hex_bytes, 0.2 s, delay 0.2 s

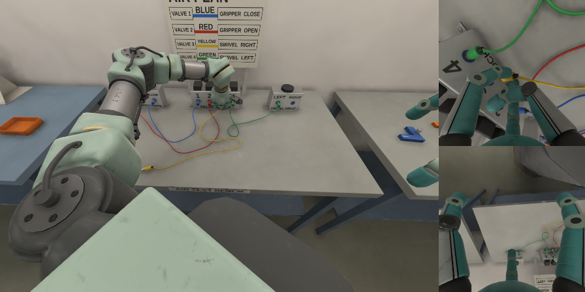R 299 156 121, 0 100 0, -80 0 60, 142, tips 0 -82 147, 71 41 147, -71 41 147. L 8 481 662, 1 92 38, 0 38 -92, 19, tips 0 -28 102, 12 -2 144, -12 -2 144. Base. Head 36 49. Camera 541, 0 76 65, 100 0 0

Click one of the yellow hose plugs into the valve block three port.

8008008008008008000008008008008008008008008008007FF7A382080C7FB7F3F90800800800800800800800800800800800800800800
